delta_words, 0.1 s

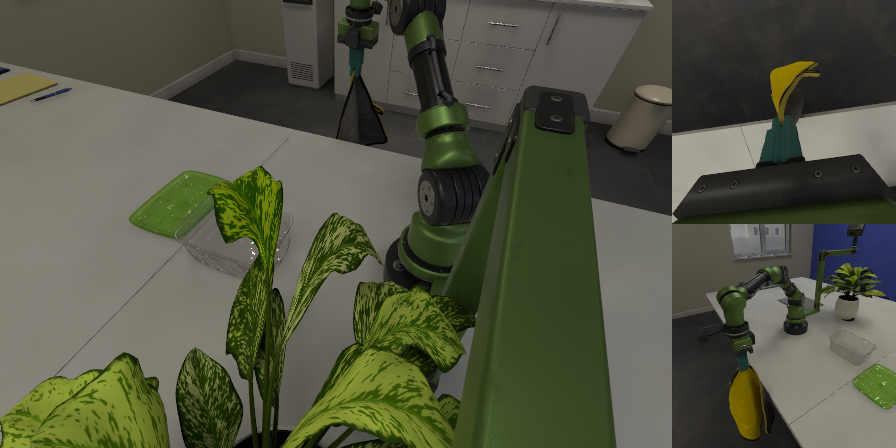R 54 366 951, -2 100 7, 92 5 -39, 3. Camera 548, 0 71 70, 100 0 0

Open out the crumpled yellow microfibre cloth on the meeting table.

R right 0 tipaway 0 close 2
